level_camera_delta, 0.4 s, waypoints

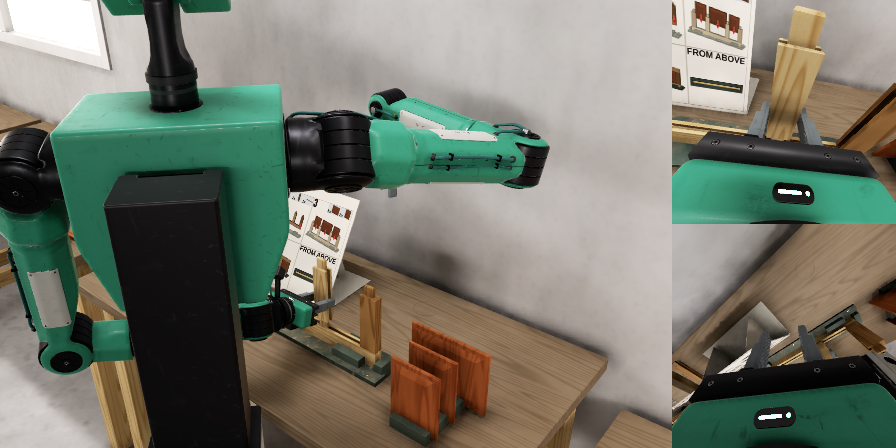R 106 675 1494, 0 100 -1, 35 -1 -94, 42. L -60 868 1303, 64 26 72, 75 0 -67, 39. Base. Camera 1775, -1 46 89, 100 3 0

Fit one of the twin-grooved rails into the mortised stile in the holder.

R500500500 L500510500500500500490 B500500500
